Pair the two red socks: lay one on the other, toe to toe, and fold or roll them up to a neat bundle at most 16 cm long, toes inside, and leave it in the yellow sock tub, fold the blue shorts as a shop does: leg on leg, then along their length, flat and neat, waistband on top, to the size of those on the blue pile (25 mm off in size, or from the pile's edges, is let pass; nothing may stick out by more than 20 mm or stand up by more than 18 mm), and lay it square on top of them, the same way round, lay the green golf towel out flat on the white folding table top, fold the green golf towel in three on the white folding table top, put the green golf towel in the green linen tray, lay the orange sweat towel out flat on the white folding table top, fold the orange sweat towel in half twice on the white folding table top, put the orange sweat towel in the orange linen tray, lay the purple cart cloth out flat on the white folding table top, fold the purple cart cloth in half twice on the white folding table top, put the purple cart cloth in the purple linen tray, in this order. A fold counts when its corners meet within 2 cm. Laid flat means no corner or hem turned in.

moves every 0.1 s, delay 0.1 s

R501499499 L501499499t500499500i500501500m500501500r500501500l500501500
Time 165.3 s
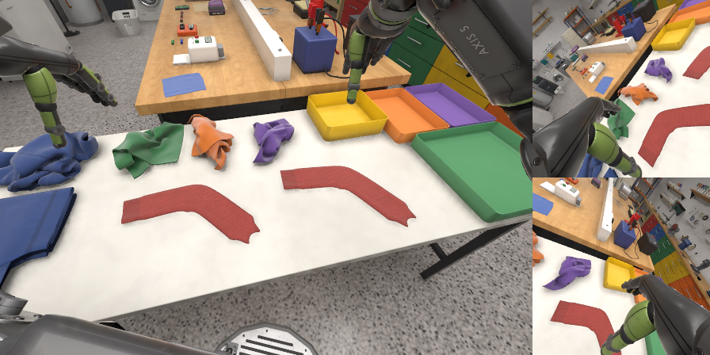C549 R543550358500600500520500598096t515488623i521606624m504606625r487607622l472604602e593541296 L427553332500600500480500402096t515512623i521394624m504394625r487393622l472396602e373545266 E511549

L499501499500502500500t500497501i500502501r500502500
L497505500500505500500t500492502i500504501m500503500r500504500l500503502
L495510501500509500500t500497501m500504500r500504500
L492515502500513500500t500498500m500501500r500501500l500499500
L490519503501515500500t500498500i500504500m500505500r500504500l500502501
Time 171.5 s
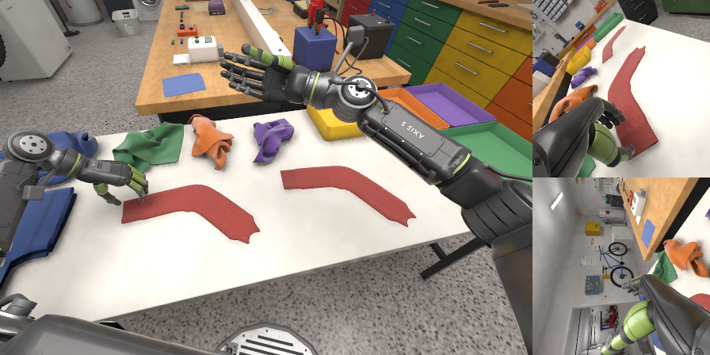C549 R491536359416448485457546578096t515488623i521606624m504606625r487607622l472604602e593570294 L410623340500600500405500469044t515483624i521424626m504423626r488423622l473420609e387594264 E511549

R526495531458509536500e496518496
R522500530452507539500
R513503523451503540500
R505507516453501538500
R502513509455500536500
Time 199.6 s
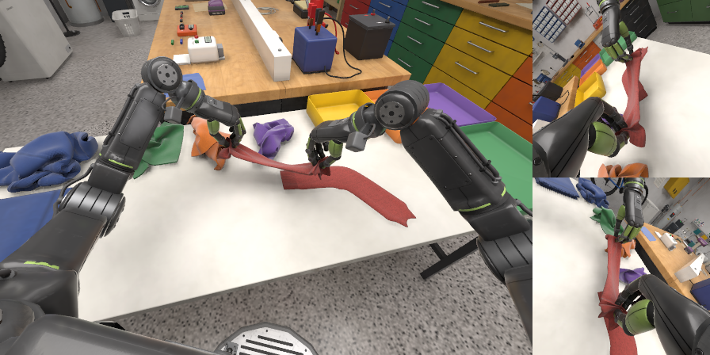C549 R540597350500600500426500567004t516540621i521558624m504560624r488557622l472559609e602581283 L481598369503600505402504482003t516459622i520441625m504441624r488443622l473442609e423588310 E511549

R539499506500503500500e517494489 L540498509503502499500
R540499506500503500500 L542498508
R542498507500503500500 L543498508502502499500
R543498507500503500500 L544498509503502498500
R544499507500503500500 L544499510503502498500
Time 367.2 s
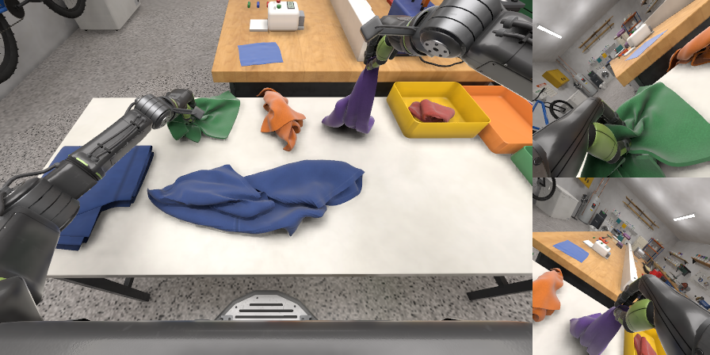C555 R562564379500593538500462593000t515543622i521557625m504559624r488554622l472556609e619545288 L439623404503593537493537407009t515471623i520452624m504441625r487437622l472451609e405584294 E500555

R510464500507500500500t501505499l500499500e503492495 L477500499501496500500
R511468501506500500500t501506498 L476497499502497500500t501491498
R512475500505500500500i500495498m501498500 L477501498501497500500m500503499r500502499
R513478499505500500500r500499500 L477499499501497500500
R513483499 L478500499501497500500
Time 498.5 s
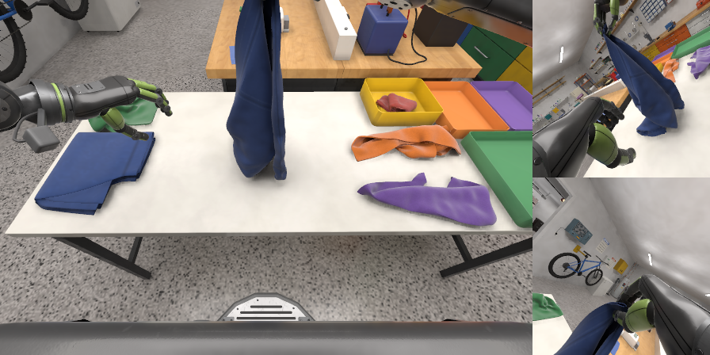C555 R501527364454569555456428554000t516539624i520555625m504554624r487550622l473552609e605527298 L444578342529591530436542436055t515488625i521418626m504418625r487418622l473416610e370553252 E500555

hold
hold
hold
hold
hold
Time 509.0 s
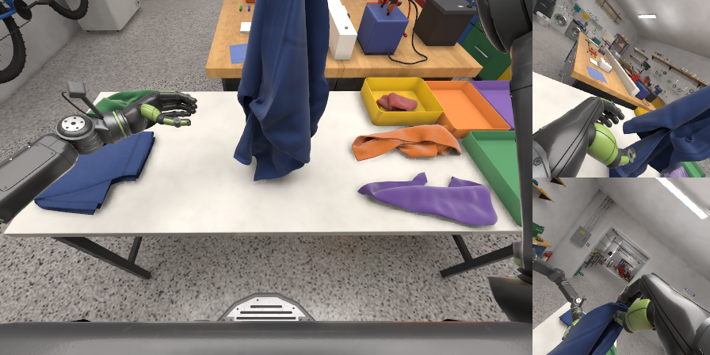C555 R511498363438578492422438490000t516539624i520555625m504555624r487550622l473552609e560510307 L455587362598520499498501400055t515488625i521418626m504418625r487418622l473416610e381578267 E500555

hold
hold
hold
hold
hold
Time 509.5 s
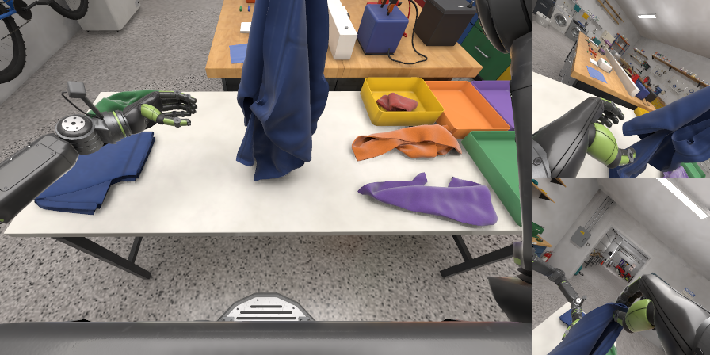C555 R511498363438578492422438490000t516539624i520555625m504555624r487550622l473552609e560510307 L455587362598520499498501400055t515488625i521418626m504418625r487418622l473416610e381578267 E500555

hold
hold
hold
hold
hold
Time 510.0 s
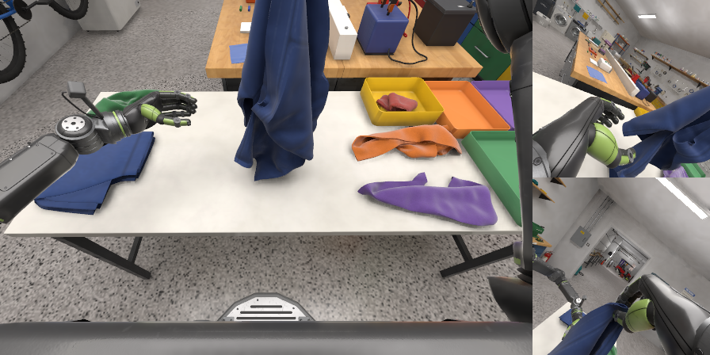C555 R511498363438578492422438490000t516539624i520555625m504555624r487550622l473552609e560510307 L455587362598520499498501400055t515488625i521418626m504418625r487418622l473416610e381578267 E500555

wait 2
L503499495500500499500
L506500491500500498500i500501500
L508501486500499497500
L510501483499499497500t500499500l500501500e500508489
L512502482499499497500
L514502482500499496500m500501500
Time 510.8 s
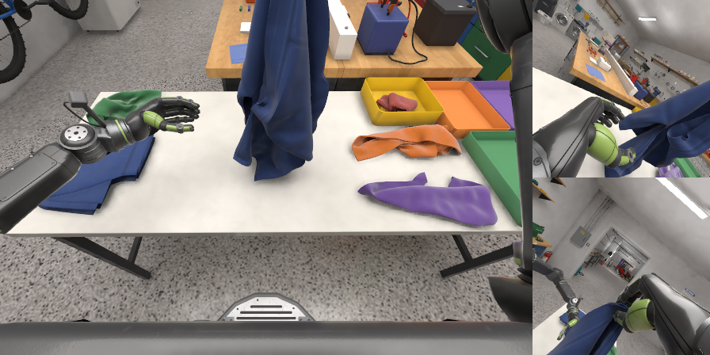C555 R511498363439578492422438490000t516539624i520555625m504555624r487550622l473552609e561511308 L458587357599516500499501400054t515488625i521419626m504418625r487418622l473416610e380580263 E500555

L515502483500499496500
L515502484500499496500
L515501485500499496500
L516500486500499497500t500499500r500501500
L516500486500499497500i500501500
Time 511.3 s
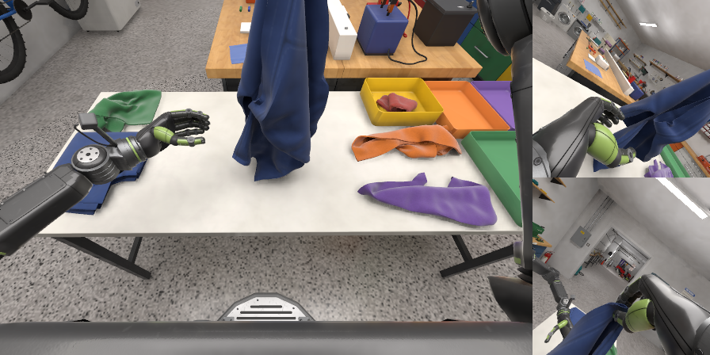C555 R511498363438578492422438489000t516539624i520555625m504555624r487550622l473552609e561511308 L465589348600509502502500400053t515487625i521419626m504419625r487418622l473417610e380584258 E500555

L516501487500499497500
L516501489
L518500491500500498500
L519499493500499498500
L520499493
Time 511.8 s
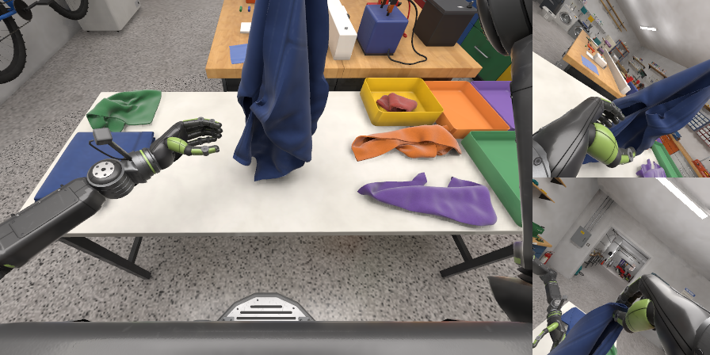C555 R511498363438578492422438489000t516539624i520555625m504555624r487550622l473552609e561511308 L474590343600504503503500400052t516487625i521420626m504419625r487419622l473417610e382587256 E500555

L520499494500499499500
L521499494500499498500
L522499494500498499500
L523499494500498499500
L521499496
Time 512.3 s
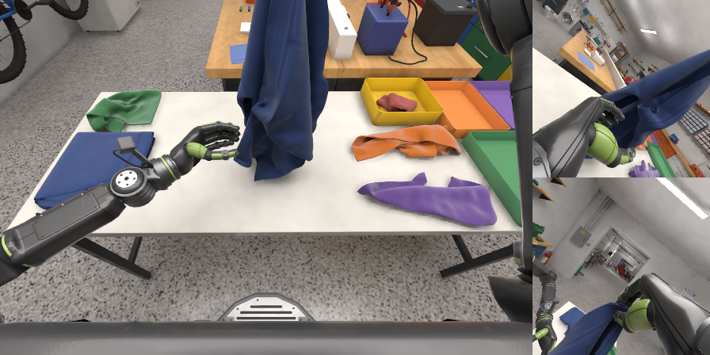C555 R511498363439578492422438489000t516539624i520555625m504555624r487550622l473552609e561511308 L485590340600501506506500400052t516487625i521420626m504419625r487419622l473417610e384588261 E500555

L519499497
L516499500
L515498503
L513498510500501500500
L511497516500502500500
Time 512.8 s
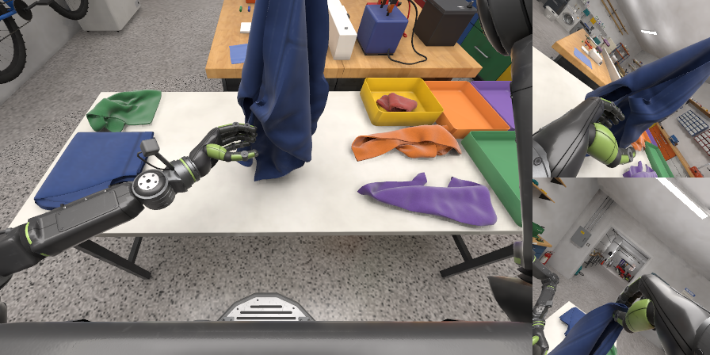C555 R511498363438578492422438489000t516539624i520555625m504555624r487550622l473552609e561511308 L495589340600500507507499400052t516487625i521420626m504419625r487419622l473417610e387588269 E500555

L509497519500503500500
L506496520500503500500
L503496519500504500500
L502495518501504500500
L501495516501505501500
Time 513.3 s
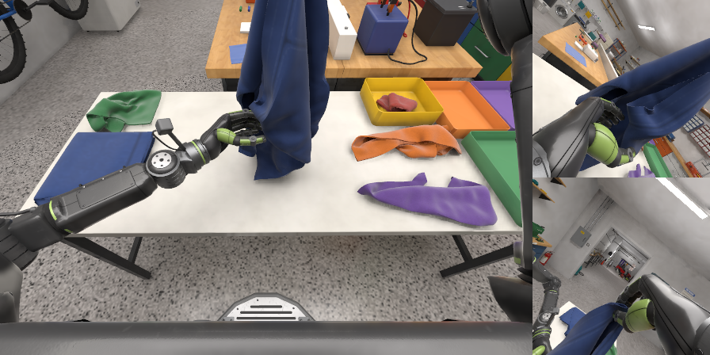C555 R511498363438578492422438489000t516539624i520555625m504555624r487550622l473552609e561511308 L499588351600500500500499400052t516487625i521420626m504419625r487419622l473417610e394589278 E500555

L501496514500505501500
L501496510500503500500
L501497506500502500500
L500498502
L500498500
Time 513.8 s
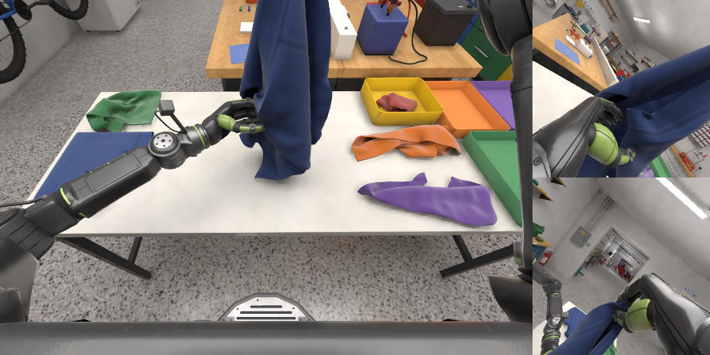C555 R511498363438578492422438489000t516539624i520555625m504555624r487550622l473552609e561511308 L499587357600500493493500400052t516487625i521420626m504419625r487419622l473417610e397589282 E500555

hold
hold
hold
hold
hold
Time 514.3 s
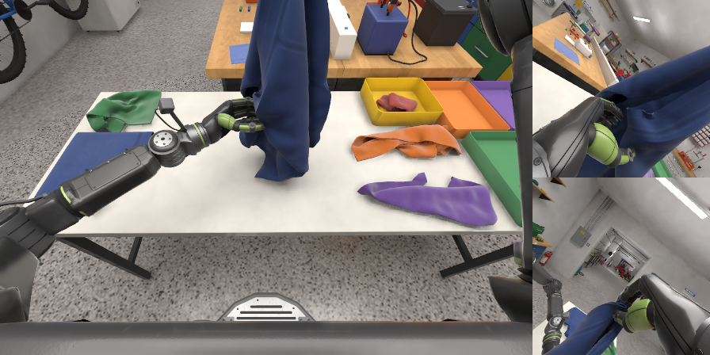C555 R511498363438578492422438489000t516539624i520555625m504555624r487550622l473552609e561511308 L499587358600500493493500400052t516487625i521420626m504419625r487419622l473417610e397588282 E500555

hold
hold
hold
hold
hold
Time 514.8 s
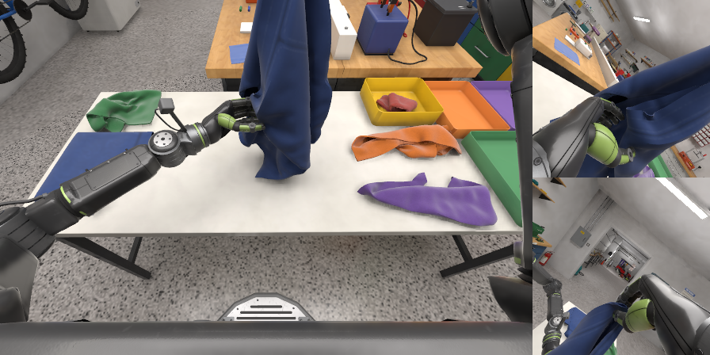C555 R511498363438578492422438489000t516539624i520555625m504555624r487550622l473552609e561511308 L499587358600500493493500400052t516487625i521420626m504419625r487419622l473417610e397588282 E500555

hold
L501499499
hold
hold
hold
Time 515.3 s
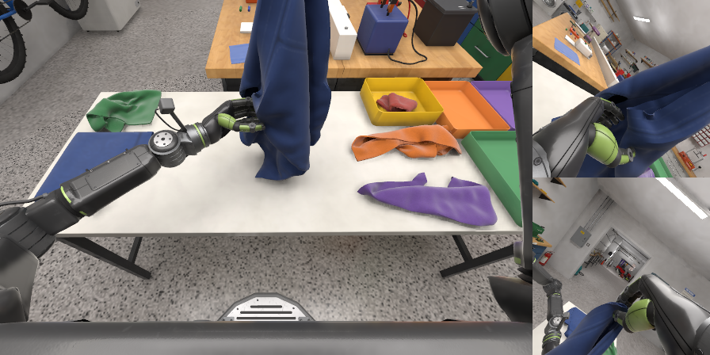C555 R511498363438578492422438489000t516539624i520555625m504555624r487550622l473552609e561511308 L499587358600500493493500400052t516487625i521420626m504419625r487419622l473417610e397589282 E500555

hold
hold
hold
hold
hold
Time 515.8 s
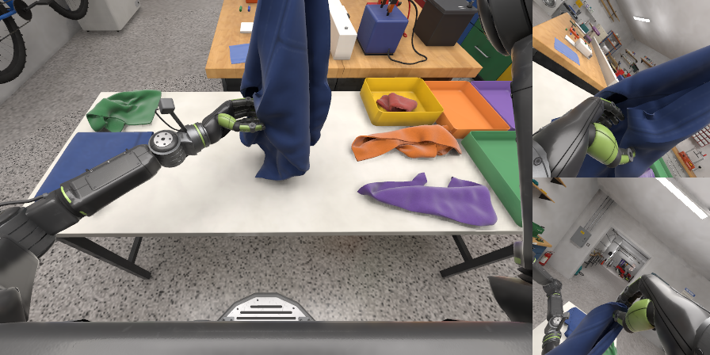C555 R511498363438578492422438489000t516539624i520555625m504555624r487550622l473552609e561511308 L499587358600500493493500400052t516487625i521420626m504419625r487419622l473417610e397589282 E500555

hold
hold
hold
hold
hold
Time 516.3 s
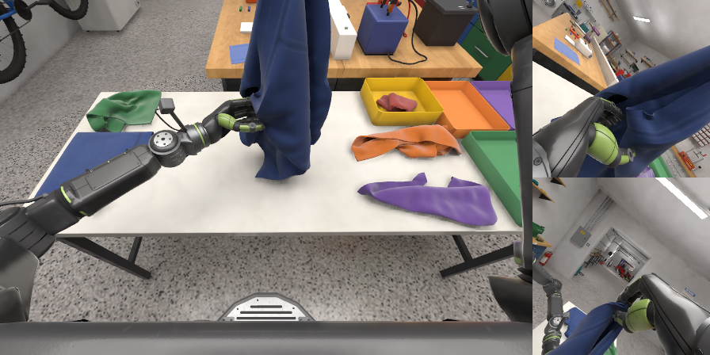C555 R511498363438578492422438489000t516539624i520555625m504555624r487550622l473552609e561511308 L499587358600500493493500400052t516487625i521420626m504419625r487419622l473417610e397589282 E500555

hold
hold
hold
hold
hold
hold
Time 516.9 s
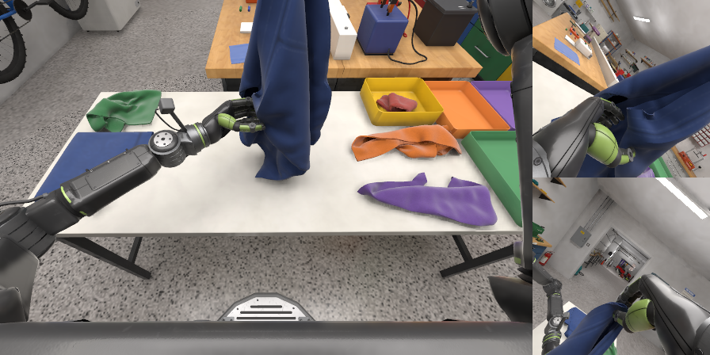C555 R511498363438578492422438489000t516539624i520555625m504555624r487550622l473552609e561511308 L499587358600500493493500400052t516487625i521420626m504419625r487419622l473417610e397589282 E500555

hold
hold
hold
hold
hold
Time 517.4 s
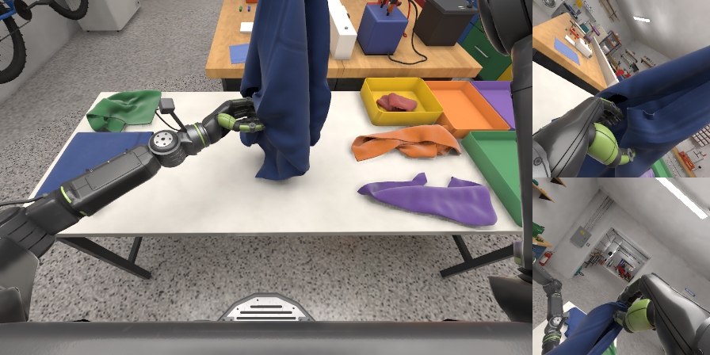C555 R511498363438578492422438489000t516539624i520555625m504555624r487550622l473552609e561511308 L499587358600500493493500400052t516487625i521420626m504419625r487419622l473417610e397589282 E500555

hold
L501499500500502500500
L502498501500503500500t499501500r500499500
L502497503500505500500
L502496504500506500500i500499500m500499500
L502495504501507500500
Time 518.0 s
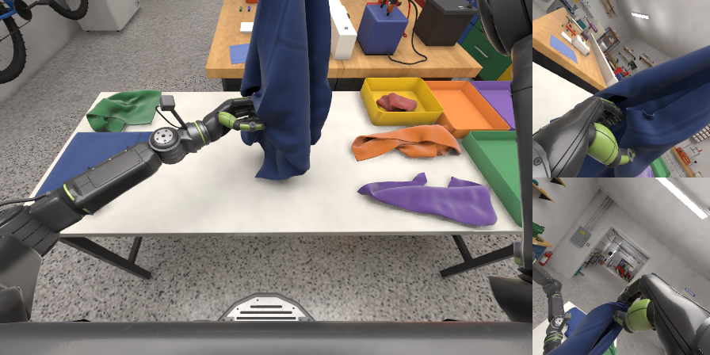C555 R511498363438578492422438489000t516539624i520555625m504555624r487550622l473552609e561511308 L499586358599500489489499401053t515487625i521420626m504419625r487419622l473417610e398589283 E500555

L502494503501507500500
L501493503500507500500
L501492502500507500500
L501491501500507500500e509500508
Re496499499 L501490501500506500500e509501507
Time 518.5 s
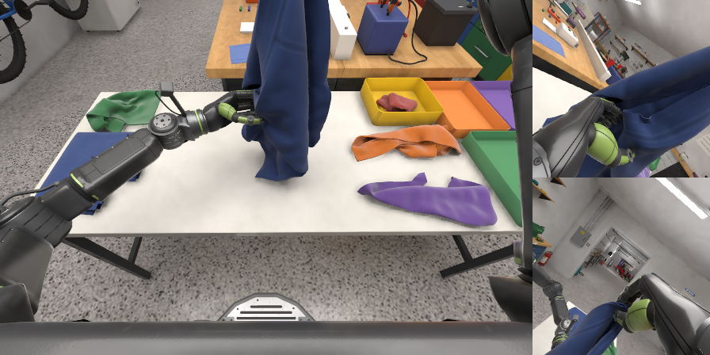C555 R511498363438578492422438489000t516539624i520555625m504555624r487550622l473552609e561511308 L500584360597500475475500403054t515487625i521419626m504419625r487418622l473417610e402588288 E500555

L501488501500506500500e508499508
L501487500500505500500e507497508
L501488500500504500500
L500490499500504500500
L500492499
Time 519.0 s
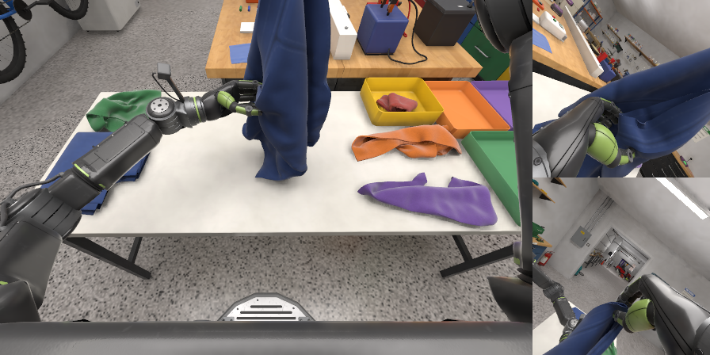C555 R511498363438578492422438489000t516539624i520555625m504555624r487550622l473552609e559510307 L500578361594500465465500406054t515487625i521419626m504418625r487418622l473417610e405587291 E500555

L500493499501502500500
hold
hold
hold
hold
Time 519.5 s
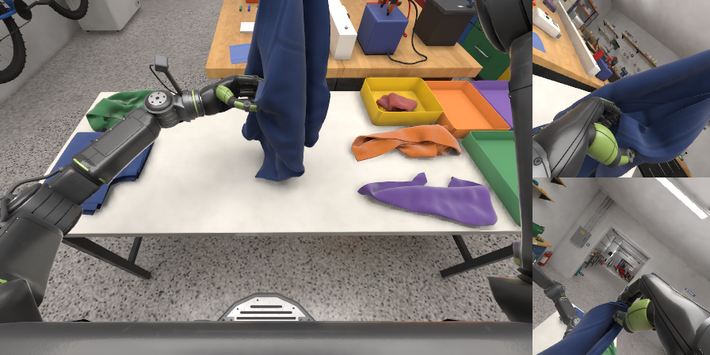C555 R511498363438578492422438489000t516539624i520555625m504555624r487550622l473552609e559510307 L500576361593500462462500407054t515487625i521419626m504418625r487418622l473417610e406586292 E500555

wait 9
L500498498500501500500
L500498496500502500500
L499498495500503500500
L499497494500504500500
L498496494500505501500
L498496493500505501500
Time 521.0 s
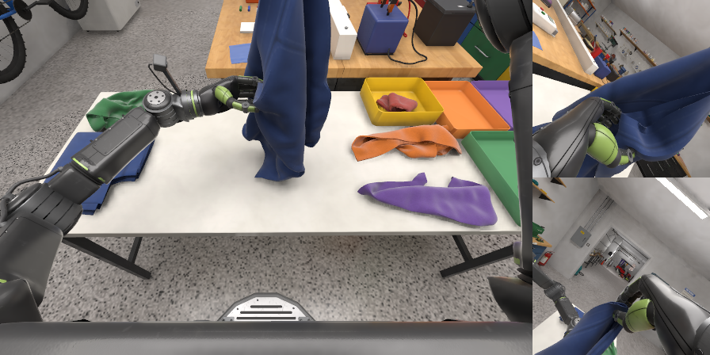C555 R511498363438578492422438489000t516539624i520555625m504555624r487550622l473552609e559510307 L499575359591500458458500409054t515487625i521419626m504418625r487418622l473417610e406586292 E500555

L498497493500505500500
L498497493500505500500
L498497494500505500500
L499498495500504500500
L500498496500503500500
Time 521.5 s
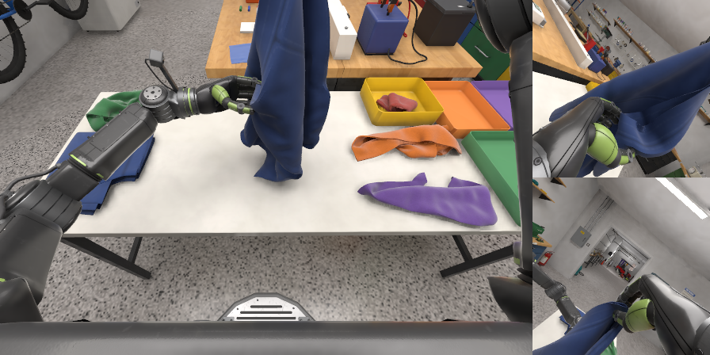C555 R511498363438578492422438489000t516539624i520555625m504555624r487550622l473552609e559510307 L497574356587500450450500413054t515487625i521419626m504418625r487418622l473417610e406585293 E500555

L500498496500502500500
hold
hold
hold
hold
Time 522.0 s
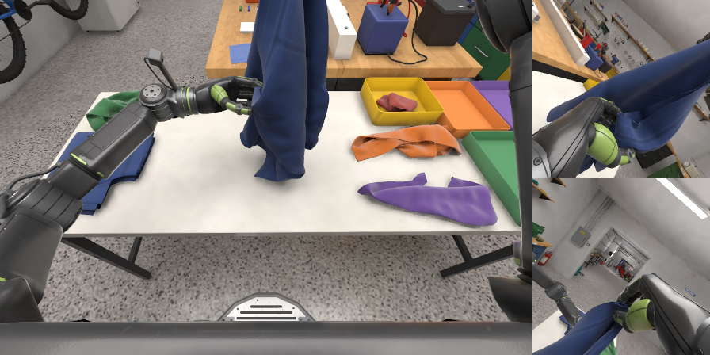C555 R511498363438578492422438489000t516539624i520555625m504555624r487550622l473552609e560510307 L497574355585500447447500415054t515487625i521419626m504418625r487418622l473417610e406585294 E500555

hold
hold
hold
hold
hold
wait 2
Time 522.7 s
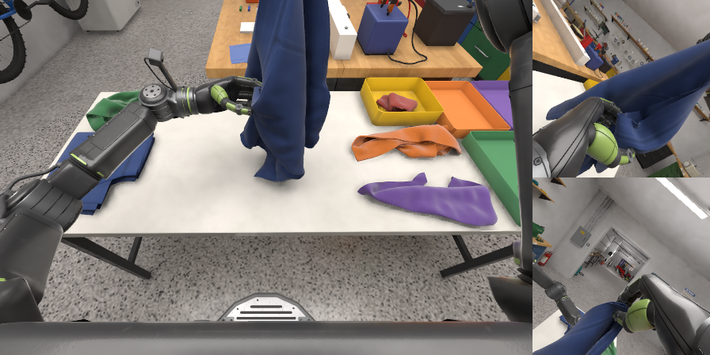C555 R511498363438578492422438489000t516539624i520555625m504555624r487550622l473552609e560510307 L497574355585500447447499415054t515487625i521419626m504418625r487418622l473417610e406585294 E500555

hold
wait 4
L500499499500502500500
L500498500500504500500m500501500
L500498501500506500500
L500498501501508500500t500499500i500501500r500504500l500504499
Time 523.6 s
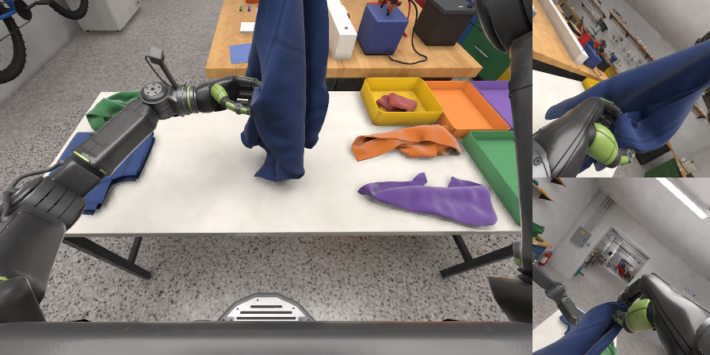C555 R511498363438578492422438489000t516539624i520555625m504555624r487550622l473552609e560510307 L497574355582500443443499418054t515487625i521419626m504419625r487418622l473417610e409584296 E500555

L500498501501509500500r500501500l500500499
L500498501500509500500r500504500l500503500
L500498501500509500500t501494500i500503500m500502500r500504500l500503500e522496513
Re501502501 L500498501500510500500t501491499i500505500m500503500e525497514
L501498501500510500500t501491499r500503500l500504500e524494515
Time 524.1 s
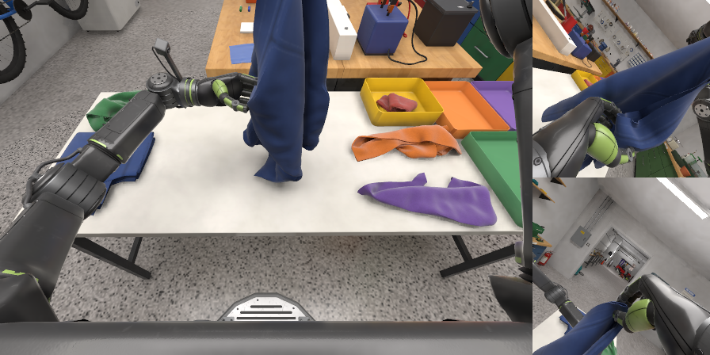C555 R511498363439579492422438489000t516539624i520555625m504555624r487550622l473552609e562512308 L496574356572500431431500428049t515485625i521421626m504420625r487423622l473421609e416583301 E500555

L500498501501509500500i500503499m500503499r500503500
L499497501501509500500t500499500m500501500r500501500l500501500
L500498501500510500500t499504500i500498500m500499500r500498500l500497500
L500498501500510500500t499507501i500497501r500495500l500495500
L501498501500509501500
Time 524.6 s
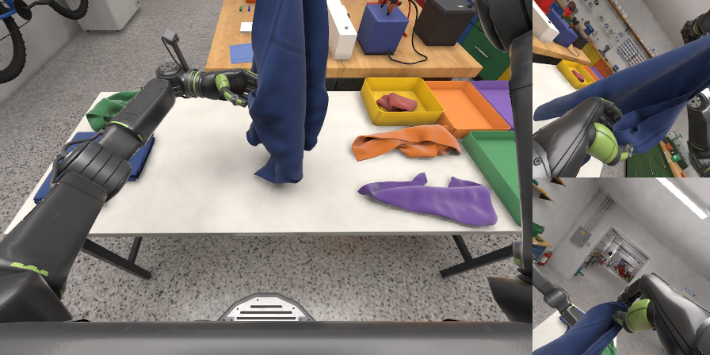C555 R511498363438578492422438489000t516539624i520555625m504555624r487550622l473552609e559510307 L495573357558499419419500442042t515480624i521423625m504422625r487424622l473422609e428577308 E500555

L501499501501508501500
L500498499501507500500e546467514
L500497496500504500500e534476508
L500497494500502500500e515489503
L499498494
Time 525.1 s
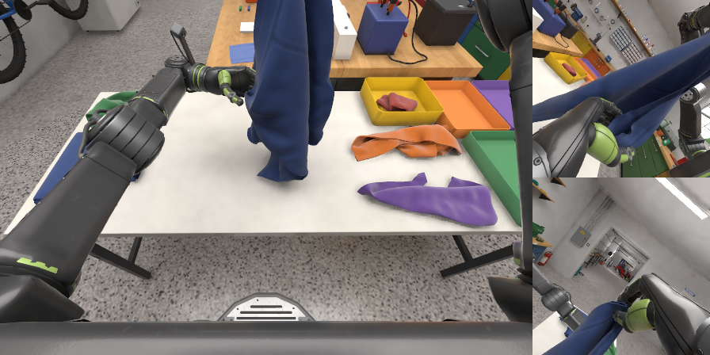C555 R511498363438578492422438489000t516539624i520555625m504555624r487550622l473552609e559510307 L494573358549500413413500451048t515484625i521422626m504422625r487421622l473419609e446564314 E500555

hold
hold
hold
hold
hold
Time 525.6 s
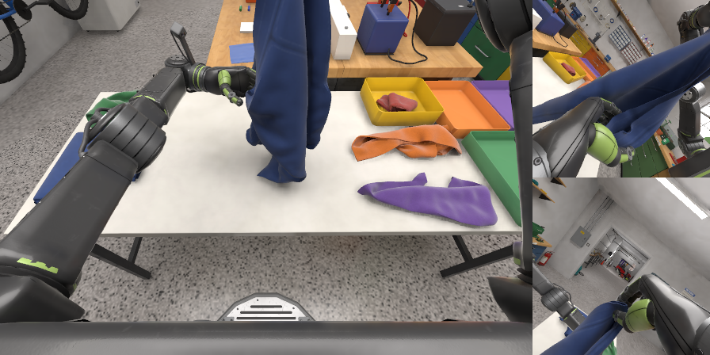C555 R511498363438578492422438489000t516539624i520555625m504555624r487550622l473552609e559510307 L494573358548500412412500452048t515484625i521422626m504422625r487421622l473419609e447563315 E500555

hold
hold
hold
hold
hold
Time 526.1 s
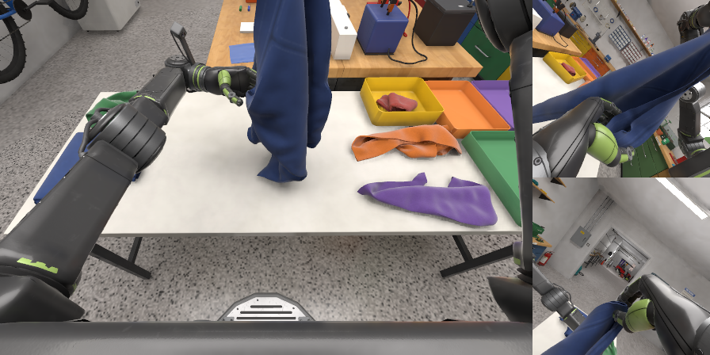C555 R511498363438578492422438489000t516539624i520555625m504555624r487550622l473552609e559510307 L494573358548500412412500452048t515484625i521422626m504422625r487421622l473419609e447563315 E500555

hold
hold
hold
hold
hold
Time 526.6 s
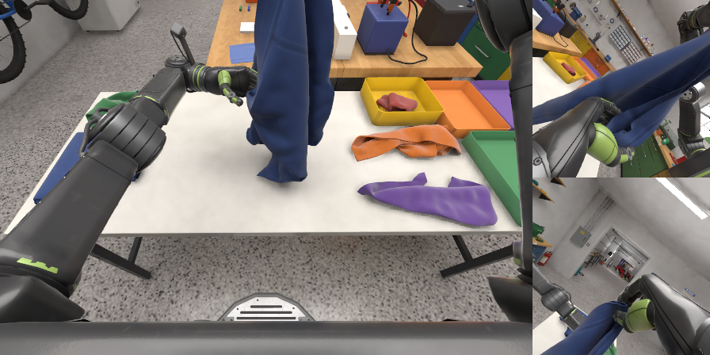C555 R511498363438578492422438489000t516539624i520555625m504555624r487550622l473552609e559510307 L494573358548500412412500452048t515484625i521422626m504422625r487421622l473419609e447563315 E500555

hold
hold
hold
hold
hold
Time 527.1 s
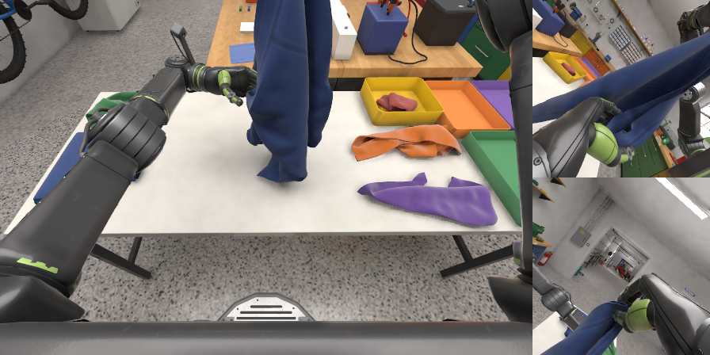C555 R511498363438578492422438489000t516539624i520555625m504555624r487550622l473552609e559510307 L494573358548500412412500452048t515484625i521422626m504422625r487421622l473419609e447563315 E500555

hold
hold
hold
hold
hold
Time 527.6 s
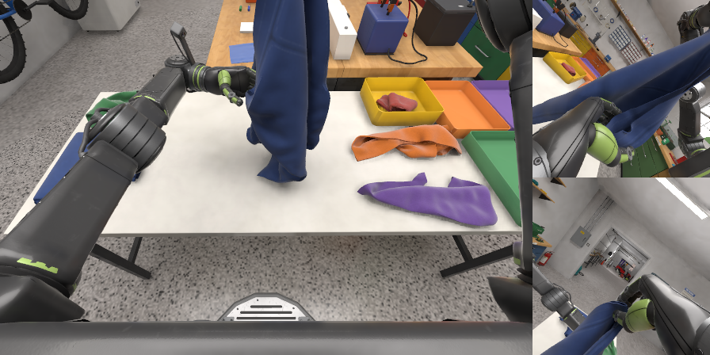C555 R511498363438578492422438489000t516539624i520555625m504555624r487550622l473552609e559510307 L494573358548500412412500452048t515484625i521422626m504422625r487421622l473419609e447563315 E500555

hold
hold
hold
hold
hold
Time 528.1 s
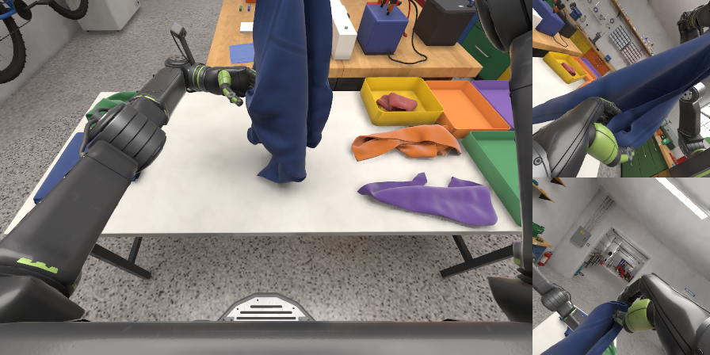C555 R511498363438578492422438489000t516539624i520555625m504555624r487550622l473552609e559510307 L494573358548500412412500452048t515484625i521422626m504422625r487421622l473419609e447563315 E500555

hold
hold
Lt500497499i500502499m500501500r500501500l500501500
L500500496500498500500t501495499r500506500l500507500e484513497
L500501494500497500500t501491499i500504499m500502500
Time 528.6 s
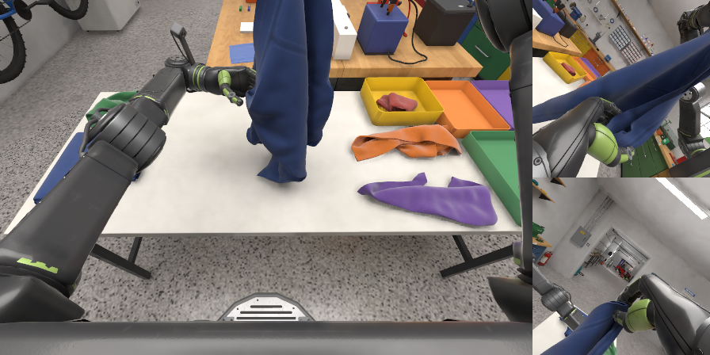C555 R511498363438578492422438489000t516539624i520555625m504555624r487550622l473552609e559510307 L494573358549500413413500451046t515483624i521423625m504422625r487421622l473419609e447563315 E500555

L499502492500496500500t500496500i500504500m500505500r500505500l500504500
L500501493500495500500t500497500i500509500m500511500r500505500l500504500
L500501495500495500500t500498500i500503500m500505500r500505500l500504500
L501501496500496500500i500504500m500505500r500505500l500504500
Lt500497500i500503500m500503500l500503500
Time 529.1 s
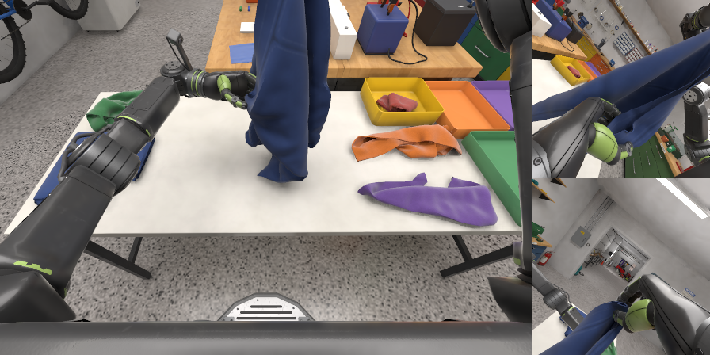C555 R511498363438578492422438489000t516539624i520555625m504555624r487550622l473552609e559510307 L495575356555500417417500445031t515477624i521430625m504430625r487430622l473428609e432574310 E500555

Lm500503500
L500499498t500501500i500499500m500501500r500504500l500505500
Lt500494499i500502499m500502499r500505500l500505500
Lt501488498i500505499m500503499
Lt501485497i500508499m500504499l500502500
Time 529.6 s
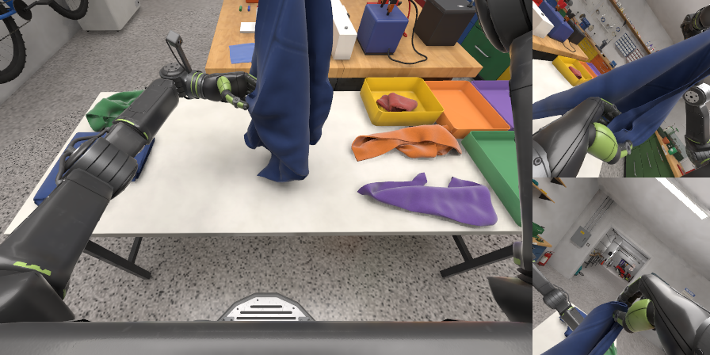C555 R511498363438578492422438489000t516539624i520555625m504555624r487550622l473552609e559510307 L495575356556500417417500444025t515473624i521433625m504434625r487436622l472434609e431576309 E500555

L499498497m500503499r500501500l500502500
Lt500496499m500503500r500503500l500503500
Lt499502501l500504500
Lt499504502i500499501r500503500
Lt499505502r500503500l500502500
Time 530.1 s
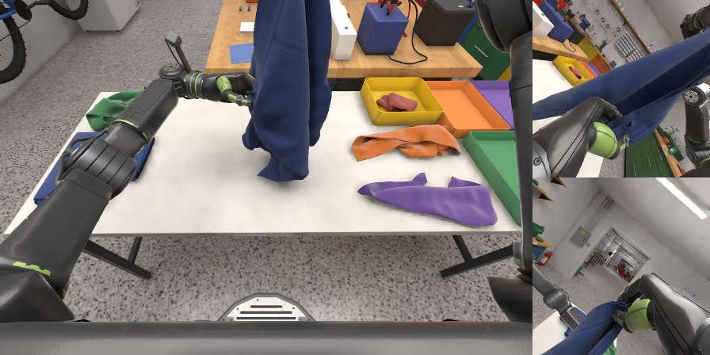C555 R511498363438578492422438489000t516539624i520555625m504555624r487550622l473552609e559510307 L495575356556500417417500444009t516463622i521439624m504438624r487440622l472439609e430576309 E500555

Ll500502500
Lt500499500i500502500m500502501r500502500l500502500
Lt501493498i500505499m500503500r500502500
Lt501490497i500506498m500504499l500501500
Lt501491497i500506498m500504499r500502500l500502500
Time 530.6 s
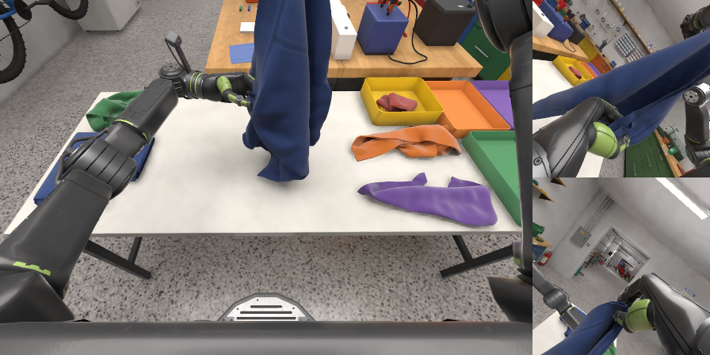C555 R511498363438578492422438489000t516539624i520555625m504555624r487550622l473552609e559510307 L495575356556500417417500444006t516462622i521441624m504441625r487443622l472441609e430576309 E500555

hold
hold
Lt500495499r500501500
Lm500502500l500501500
Li499504499r500501500
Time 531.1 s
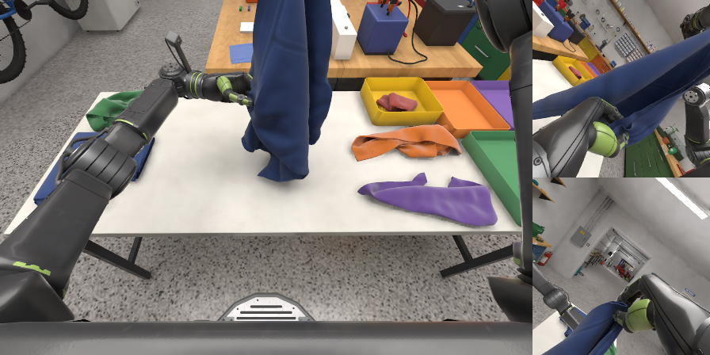C555 R511498363438578492422438489000t516539624i520555625m504555624r487550622l473552609e559510307 L495575356556500417417500444000t516458622i521443624m504443624r487445622l472443609e430576309 E500555

Lt500494498i499505499r500501500l500502500
Lm500502499r500502500
Li500506499
Lm500502499
Lt501493498
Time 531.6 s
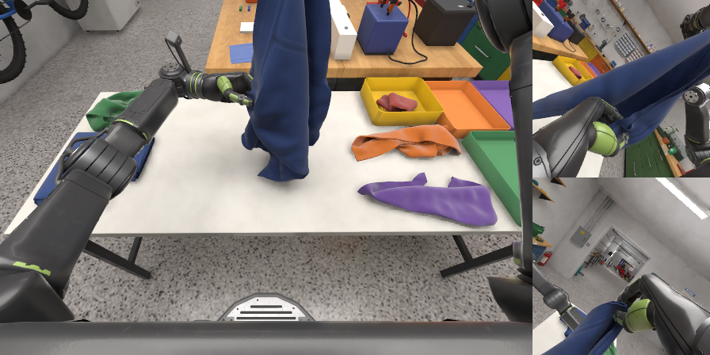C555 R511498363438578492422438489000t516539624i520555625m504555624r487550622l473552609e559510307 L495575356556500417417500444000t516459622i521443625m504445624r487447622l472445609e430576309 E500555

Lm501503500r500501500l501501500
Re505504502 Li500506498
R502498497500503500500 L497496499502498500500t500492497r500501500
R504498497500506500500 L493494500505497501500m500503499r500501500l500501500
R507499497500509500500 L490491501507495502500i499507498l500501500
R508498498500511500500 L488488502509494502500
